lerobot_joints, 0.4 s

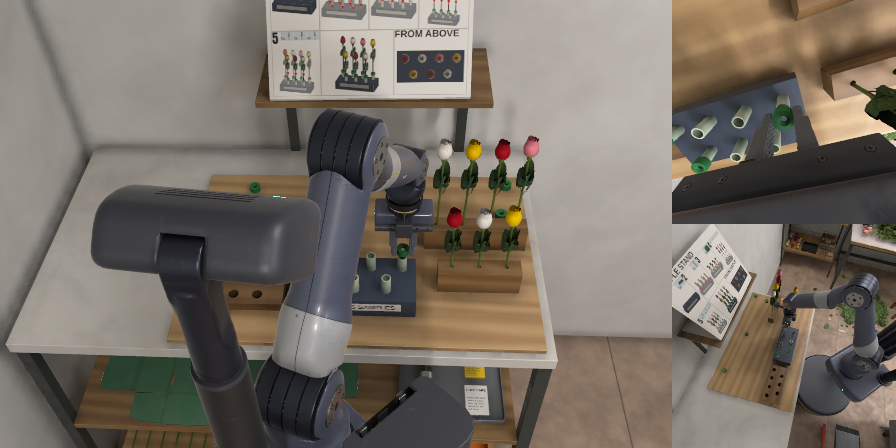R joints 65 40 88 0 52 -20, 254 -413 926, 0 0 -100, -71 -71 0, 24. Torso joints 529. Base. Camera -423 293 2014, 54 -43 -72, -66 -75 -5
{"j1.pos": 64.8, "j2.pos": 40.1, "j3.pos": 88.3, "j4.pos": 0.0, "j5.pos": 51.5, "j6.pos": -19.9, "grip.pos": 22, "t1.pos": 528.8, "forward.pos": 0.0, "left.pos": 0.0, "turn_left.pos": 0.0}

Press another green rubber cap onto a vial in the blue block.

{"j1.pos": 64.8, "j2.pos": 40.7, "j3.pos": 88.6, "j4.pos": -0.1, "j5.pos": 50.7, "j6.pos": -19.8, "grip.pos": 0, "t1.pos": 528.8, "forward.pos": 0.0, "left.pos": 0.0, "turn_left.pos": 0.0}
